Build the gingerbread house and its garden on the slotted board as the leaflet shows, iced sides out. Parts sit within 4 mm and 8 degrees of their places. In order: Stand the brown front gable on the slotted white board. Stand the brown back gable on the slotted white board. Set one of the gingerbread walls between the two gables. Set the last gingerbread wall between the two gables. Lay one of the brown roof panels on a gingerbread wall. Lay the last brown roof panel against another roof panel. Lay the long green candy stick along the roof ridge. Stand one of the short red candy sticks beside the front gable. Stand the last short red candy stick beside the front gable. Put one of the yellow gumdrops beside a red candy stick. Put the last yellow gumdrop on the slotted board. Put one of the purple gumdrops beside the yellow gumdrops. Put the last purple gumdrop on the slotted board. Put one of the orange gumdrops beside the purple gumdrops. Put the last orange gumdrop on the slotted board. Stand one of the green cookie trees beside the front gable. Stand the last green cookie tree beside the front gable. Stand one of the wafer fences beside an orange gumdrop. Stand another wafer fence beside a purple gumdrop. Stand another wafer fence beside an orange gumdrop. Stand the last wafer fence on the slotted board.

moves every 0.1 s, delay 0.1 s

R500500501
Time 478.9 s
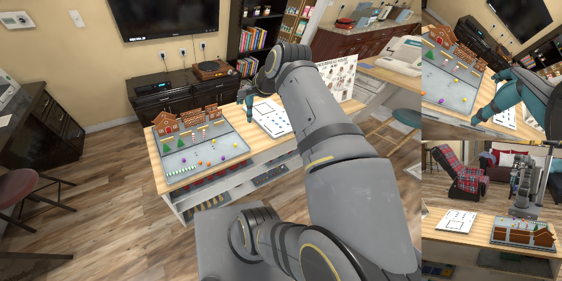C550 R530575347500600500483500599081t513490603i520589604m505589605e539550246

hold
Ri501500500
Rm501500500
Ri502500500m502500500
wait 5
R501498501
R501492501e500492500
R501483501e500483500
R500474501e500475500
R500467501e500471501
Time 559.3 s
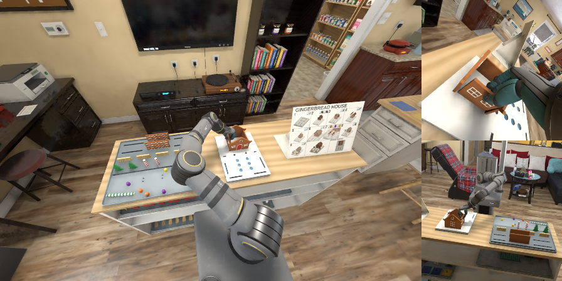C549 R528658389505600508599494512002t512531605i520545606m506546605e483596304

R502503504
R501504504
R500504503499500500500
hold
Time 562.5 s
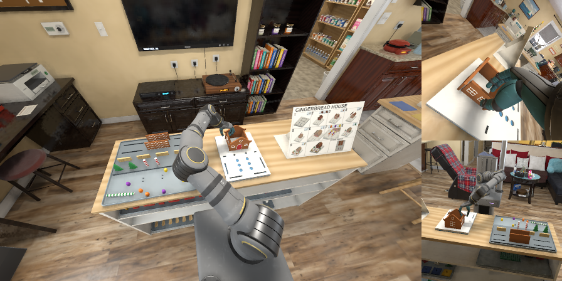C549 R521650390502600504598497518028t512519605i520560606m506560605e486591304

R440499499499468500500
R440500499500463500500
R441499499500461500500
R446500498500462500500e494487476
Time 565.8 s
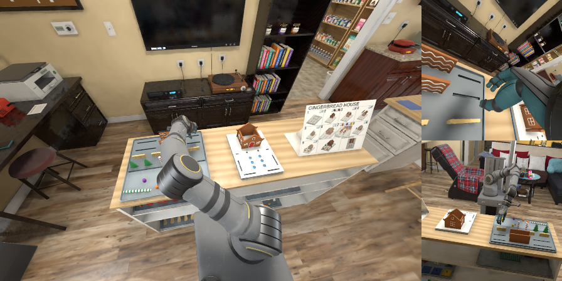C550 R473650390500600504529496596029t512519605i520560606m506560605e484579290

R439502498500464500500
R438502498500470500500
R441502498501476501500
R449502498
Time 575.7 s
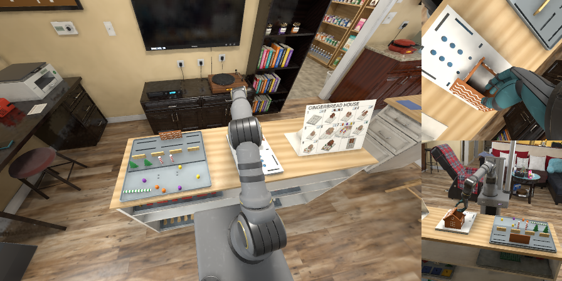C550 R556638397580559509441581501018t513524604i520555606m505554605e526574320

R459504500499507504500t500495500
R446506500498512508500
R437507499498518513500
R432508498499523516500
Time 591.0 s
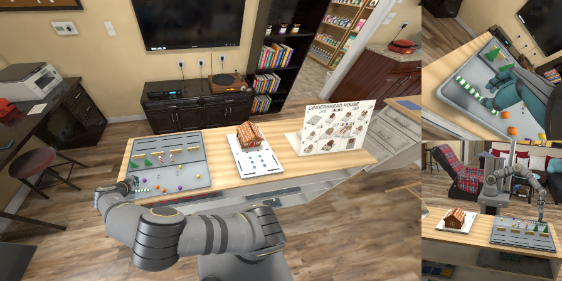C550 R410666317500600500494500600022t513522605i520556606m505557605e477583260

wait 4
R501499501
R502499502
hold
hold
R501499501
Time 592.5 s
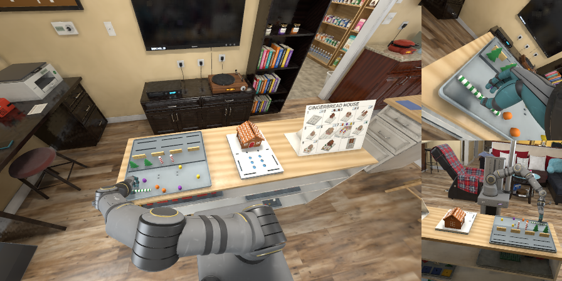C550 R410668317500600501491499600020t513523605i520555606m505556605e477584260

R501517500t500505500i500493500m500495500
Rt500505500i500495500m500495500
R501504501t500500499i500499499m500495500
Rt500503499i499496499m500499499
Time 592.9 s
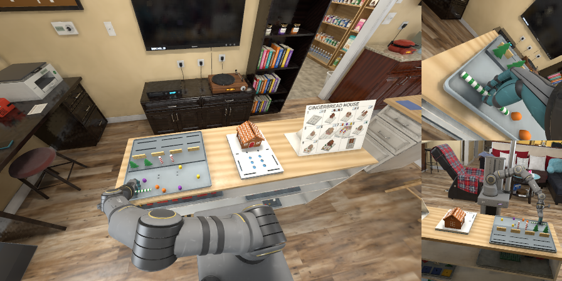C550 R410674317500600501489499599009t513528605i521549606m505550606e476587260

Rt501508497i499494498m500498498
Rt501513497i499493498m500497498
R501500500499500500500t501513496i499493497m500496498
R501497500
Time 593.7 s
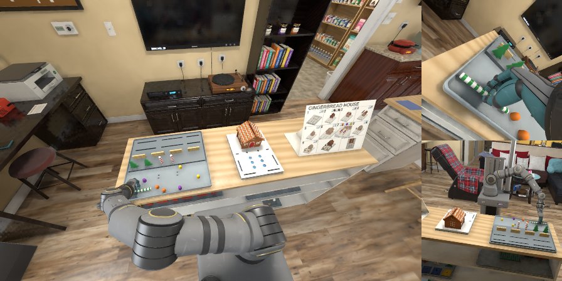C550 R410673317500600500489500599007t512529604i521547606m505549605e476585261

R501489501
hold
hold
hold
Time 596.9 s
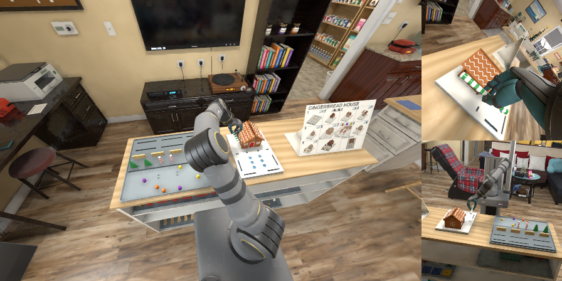C550 R536639386499600501598501519007t513529604i521548606m505549605e500569301

R570493533t501512496i498492497
R558495526500504500500
R543497519
R526498512
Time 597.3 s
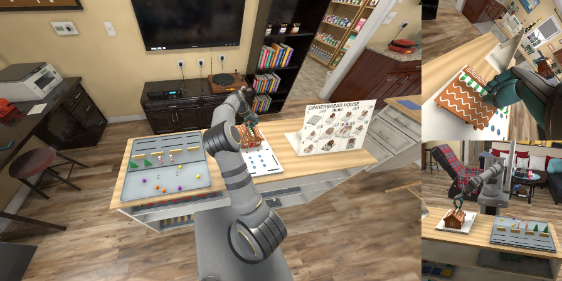C550 R557637396499600501600501509007t513529604i521547606m505549605e510575315

R513499506
hold
hold
hold
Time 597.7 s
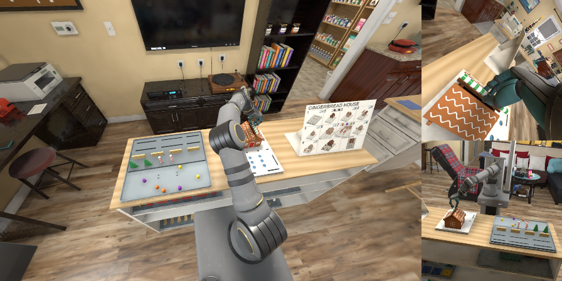C550 R562637398499600501600500509007t513529604i521547606m505549605e514577318

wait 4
R500500499
hold
hold
hold
R500508500
R499515500500499499500
R498516500
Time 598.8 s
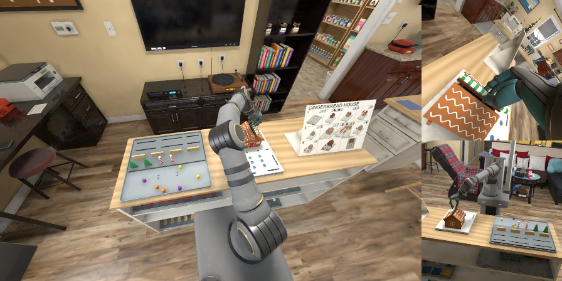C550 R562637398499600501600500509007t513529604i521547606m505549605e513577318

R498512500
hold
Rt501509498i498494498m500497499
Rt500503499i499498499m500499499
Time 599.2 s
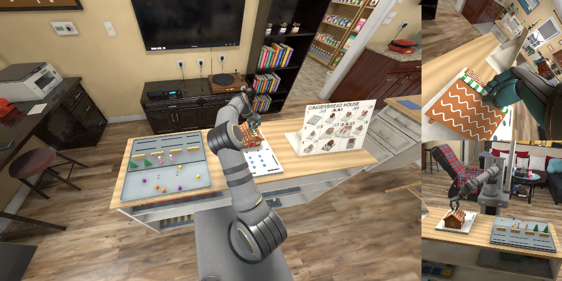C550 R561642398500600501599499510007t513529604i521547606m505549605e512579319

Rt500499500i500501500m500501500
Ri500501500m500501500
Rt500499500i500502500m500502500
Rt500498500i500502500m500503500
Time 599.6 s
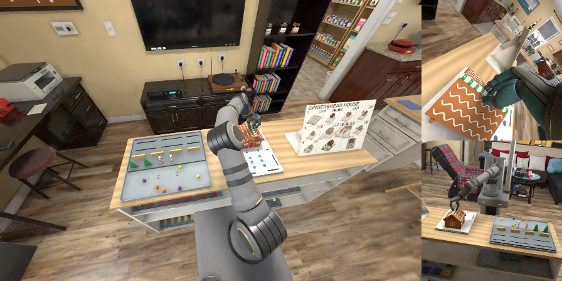C550 R561642398500600501599499510010t512527605i521549606m505551605e512579319

Rt500495500i500506500m500505500
Rt500497500i500506500m500503500
hold
Ri499501499
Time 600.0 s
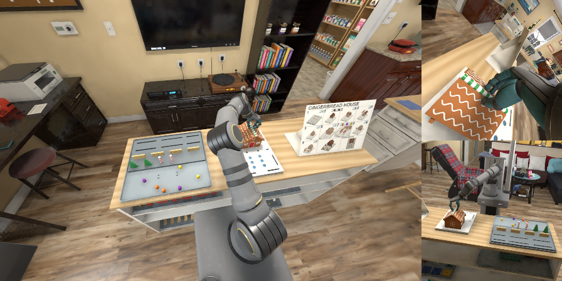C550 R561642398500600501599499510019t512524605i521555606m505555605e512579319

hold
R501499500m501501500
R501497500
R501491500
R501485500
R500481500
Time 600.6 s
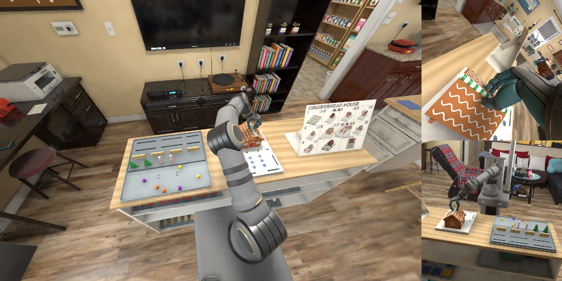C550 R561641398500600501599500510019t512523605i520555605m506556605e512578319

R500480500
R501485500
hold
hold
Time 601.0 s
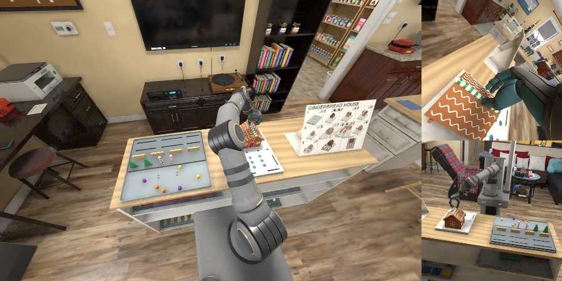C550 R561635398500600501599500510019t512523605i520555605m506556605e513576318

hold
hold
R490499497t500497500i500503500m500502500
R478499493499499500500t500494500i500506500m500506500
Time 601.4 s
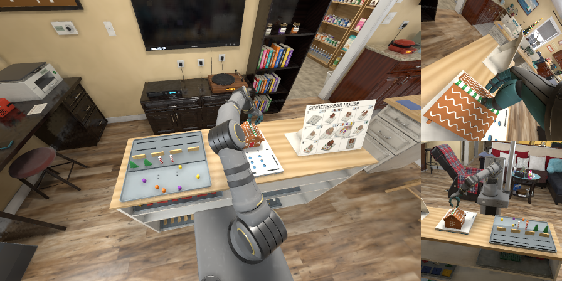C550 R561635398500600501599500510020t512523605i520555605m506556605e513576318

R461500488498494500500
R448501484497489500500
R437504480495483499500
R431506478494478499500
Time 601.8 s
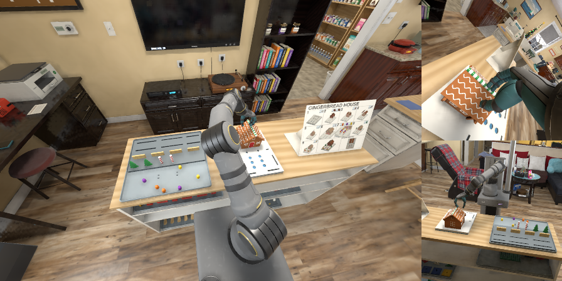C550 R549635394501600500599500517031t512518605i520561605m506561605e508574313

R429508477493474498500
R429508477492472497500
R431509478492470496500e480492469
R432510479492469496500
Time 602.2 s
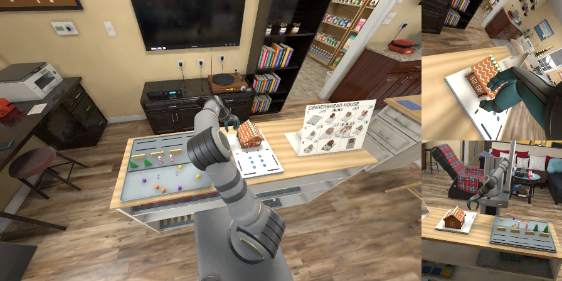C550 R527637387504600493590499544031t512518605i520561605m506562605e501569302

R433510479492468495500
R434510480492467494500
R434510479493467493500
R434510479494467493500
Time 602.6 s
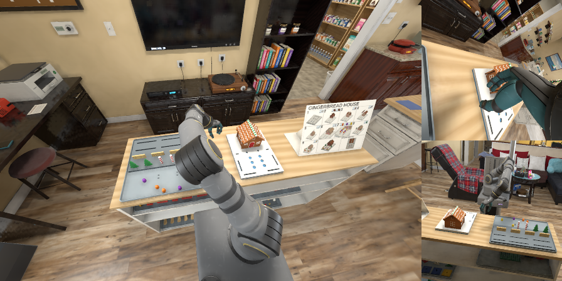C550 R505640381514598488569499572031t512518605i520561605m506562605e496567294

R434510478495467493500
R434511478495467492500
R433511478496467492500
R431510477497468492500
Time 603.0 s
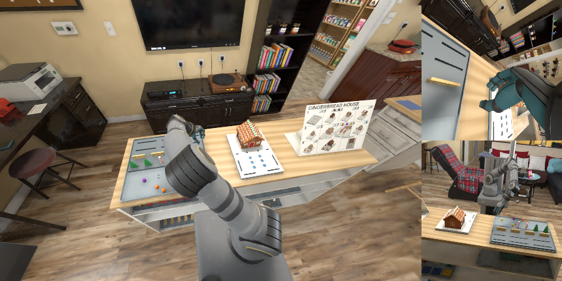C550 R485644374527596489538499592031t512518605i520561605m506562605e492567287

R430509477498469492500
R429510476499470492500
R427511475499472493500
R426512475500475494500
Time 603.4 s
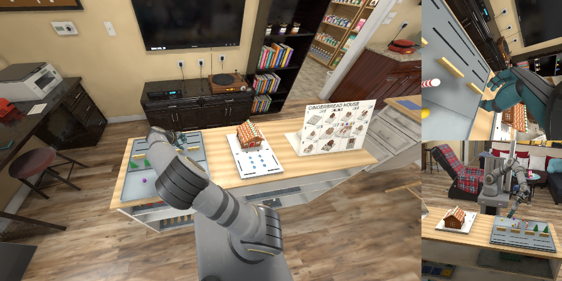C550 R460647366539592500502500600031t512518605i520561605m506562605e486571281

R428512476500481495500
R434511478500487497500
R446510481
R460508486500496500500
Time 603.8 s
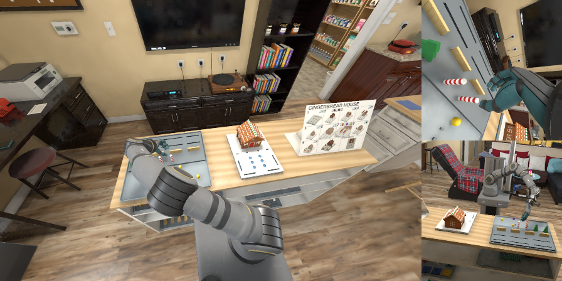C550 R438651359543590507484500599031t512518605i520561605m506562605e480580281

R476505492
hold
R496500499
hold
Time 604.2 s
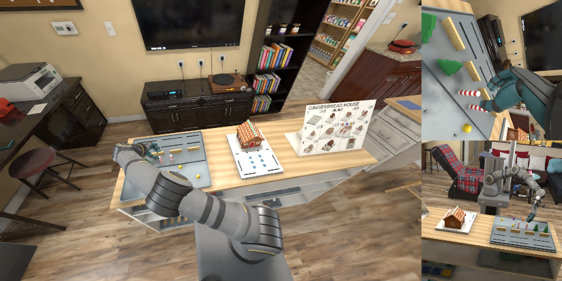C550 R432652357543590508483500598031t512518605i520561605m506562605e478584281

hold
hold
hold
hold
R502499501
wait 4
R502506501
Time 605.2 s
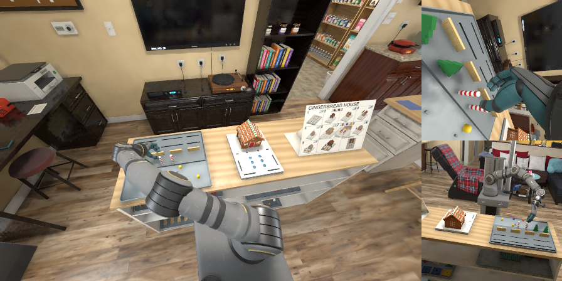C550 R432652357543590508483500598031t512518605i520561605m506562605e478584281

R502513501
R502519501
R502521500500500499500t501505500i500498500m500497500
R502520500t501507500i500496500m500495500
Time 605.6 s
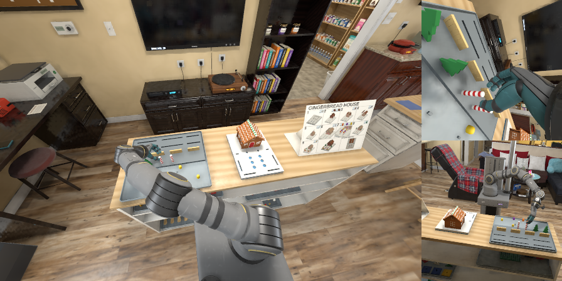C550 R432656357543590508483500598031t512518605i520561605m506562605e477585282

R501517500m500495500
R501511501t500505500i500496500m500495500
Rt500504500i500496500m500495500
Rt500505500i500496500m500495500
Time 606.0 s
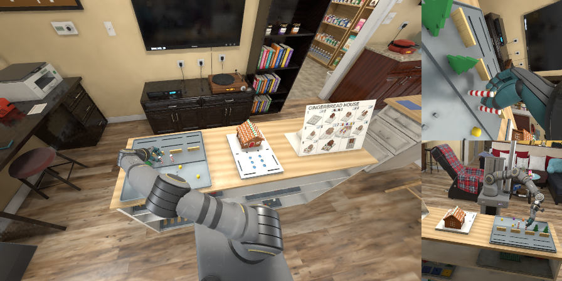C550 R432661357544590508483500598018t513525605i520556605m506555605e476588282

R501500500t500505500i500496500m500495500
Rt500505500i500496500m500495500
Rt500505500i500496500m500495500
R501497500t500501500i500496500m500499500
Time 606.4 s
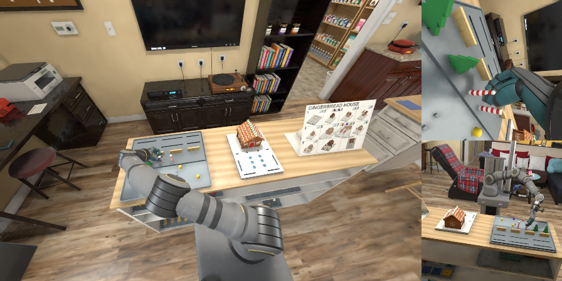C550 R432661357543590508483500598008t513530605i520551605m506549606e476589282

R501494501t500503499i501500500m500499499
R501490501t500508497i500498499m499496498
R501486501t501513495i499496498m499494497
R501482500t501515495i498493498m499492497
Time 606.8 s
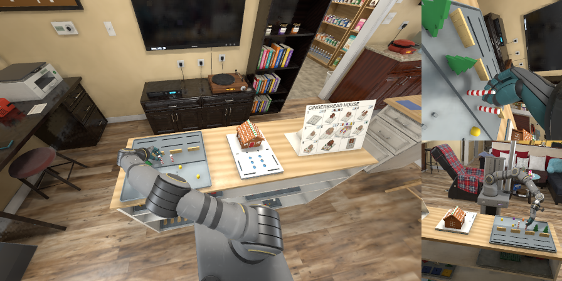C550 R432659357543590508483500598006t513532605i520551605m505549605e476588282

R501481500t501513495
R501485500m500494498
R501491501i499492497
hold
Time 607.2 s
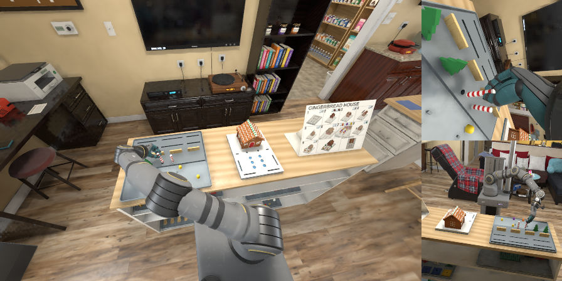C550 R432654357543590508482500598004t513533604i520551606m505547605e477585282

hold
hold
hold
R509496496
R519491491500498501500
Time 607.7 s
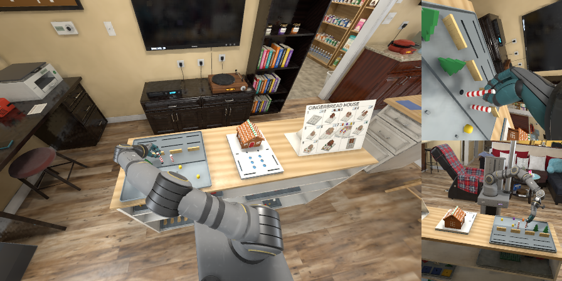C550 R432654357543590508483500598004t513533604i520551605m505547605e478585282

R532486487500492502500
R542482485500484504500
R551481487497476507500
R558482491493471509500
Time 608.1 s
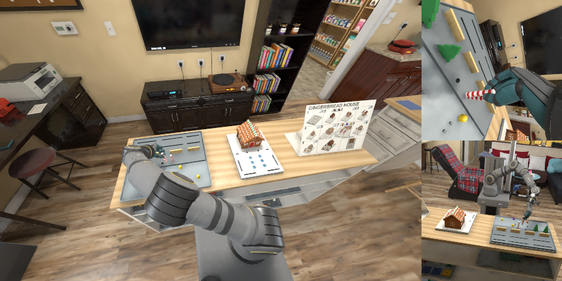C550 R442649354540591513473499596003t513533604i520551605m505547605e483574276

R562487495488469510500
R562491499485468511500
R555493502485471509500
R547492505488475508500
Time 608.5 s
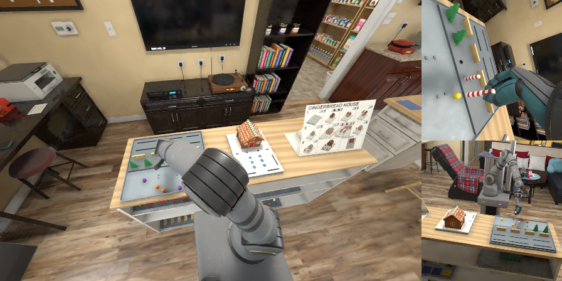C550 R460646352525596511442506581003t513533604i520551605m505547605e504555276

R541492507490478506500
R541493508490478505500
R544495509490476504500
R547496510490473505500t500511496i498491497m500496498
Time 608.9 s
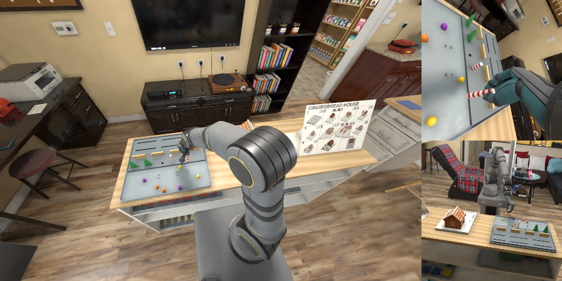C550 R473644353518598505423511563003t513534604i521551605m505546605e522550283

R552496511491470506500
R556496512494468507500
R560497513498466509500
R563498513502466510500e518506520
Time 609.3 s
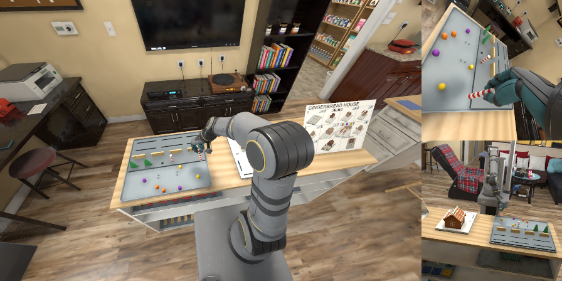C550 R490643356512599501407511535002t513534604i521551605m505546605e530550288

R566498513506468512500
R567499513510470514500
R568500513513473517500
R569503513514477519500
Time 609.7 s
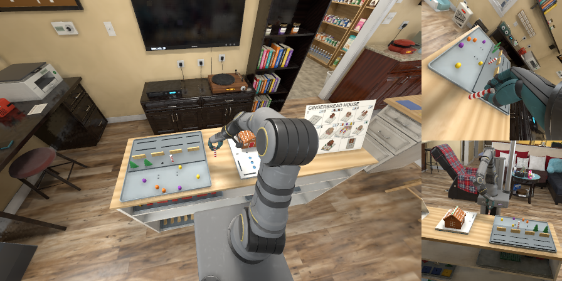C550 R510643360497600509400497501002t513534604i521551605m505546605e537552294

R572505514514481520500
R574509515514485520500
R577515517512489517500t502511496i498490496m500497498
R577521517509493514500
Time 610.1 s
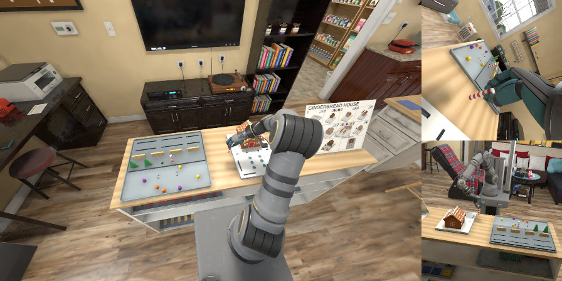C548 R531647367473594521405477479002t512534604i521551605m505546605e547561304

R573525517506496509500
R564525515
R550520513
R535515510
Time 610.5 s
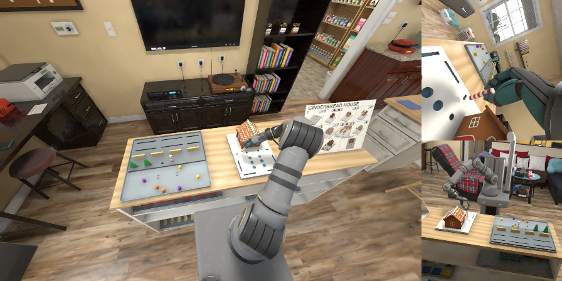C548 R553654372462589525409469473002t512533604i521550605m506546604e560575313

R520509507
hold
hold
Rt503511496m500498499
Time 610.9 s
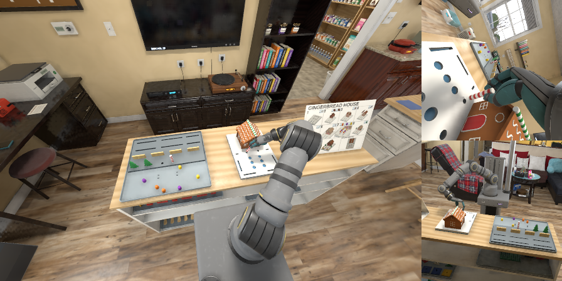C548 R560657374462589525409469473002t512533604i521550605m506546604e565582316

hold
R500499500
Rt503508497i497492497m500499500
Rt503507498i498493498m499500500
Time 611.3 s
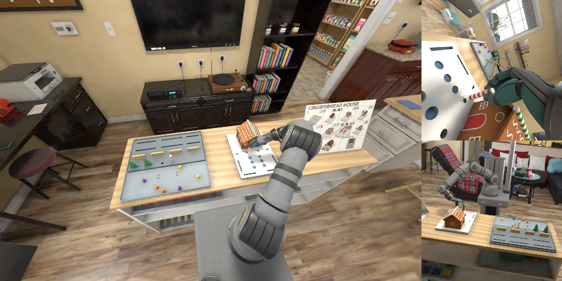C548 R560657374463589526409469473002t513533604i521550605m506546604e565582316

hold
R499500500t502507498
Rm501500500
hold
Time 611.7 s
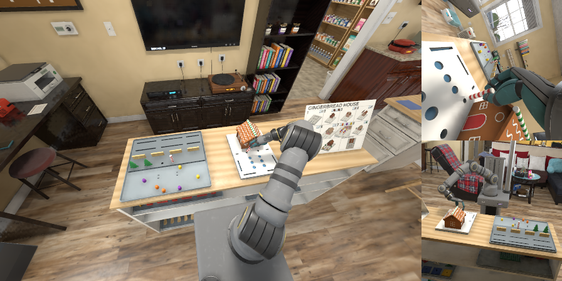C548 R560657374463589526409470473003t513533604i520551605m505546604e565582316

hold
R500500503497499500500
R499502506493498499500
R499504510488497497500
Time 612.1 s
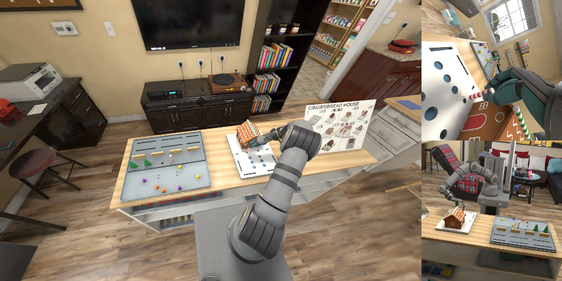C548 R560657374463590524409469473003t514533604i521551605m506546605e565582316

R498505513485496497500
R498505512485496497500
R499504510488496497500
R499506506492498498500
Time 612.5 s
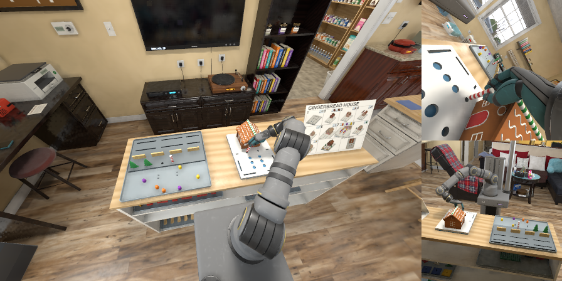C548 R560659378465593507409468474003t514533604i521551605m506546605e564592322

R500507503
R501506501
R502504501
hold
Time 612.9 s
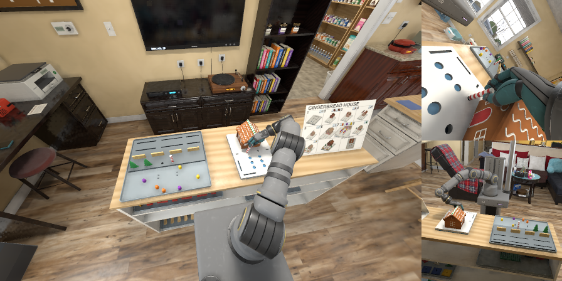C548 R560661378466594503409468475003t514533604i521551605m506546605e564595323

R502501501500500499500
R498500500502500493500
R493500498504500487500
R487499496506500481500e473457493
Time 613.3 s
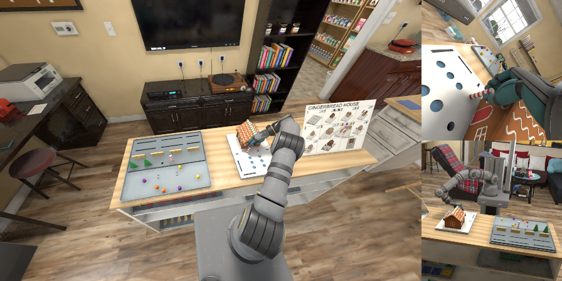C548 R560661378469595504408471474003t514533604i521551605m506546605e564595324

R485499495506500479500
R488500496505500484500t501509497i498491497m500499500
R493501497t501510496i498490496
Rt501509497i498491497
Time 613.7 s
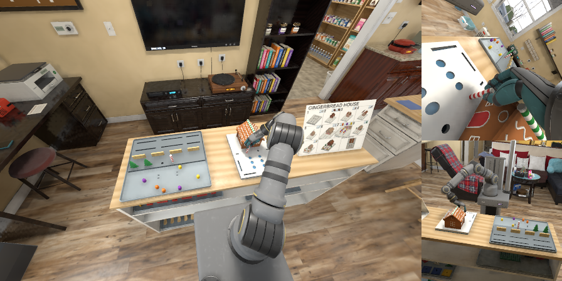C550 R557659376488599510404491472003t513533604i521551605m506546605e557580320

R499501499t501507498i498493497m499500500
hold
hold
Rm501500500
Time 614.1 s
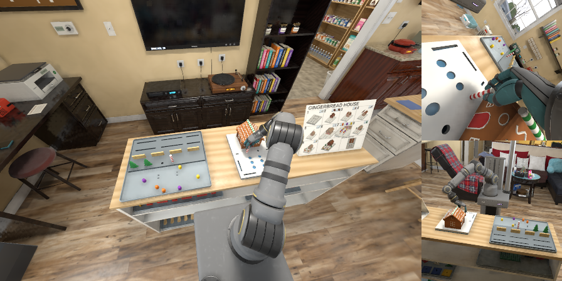C550 R556659376490599511404493472003t513533604i520551605m505546605e555578320

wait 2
R500502500
R500504500501499500500
R500505500
R501505500502499500500t501505498i499494498
